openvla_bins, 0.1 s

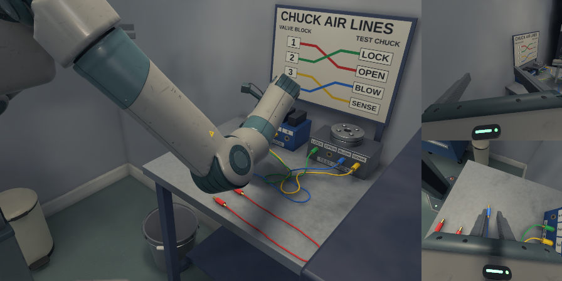R 76 18 1052, -45 58 68, 53 -43 73, 30. L -300 -414 1257, 97 -7 23, 23 50 -83, 128. Base. Camera 629, -2 -87 -50

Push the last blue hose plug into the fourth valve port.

124 132 131 128 126 126 59 128 128 128 128 128 128 255 128 128 128
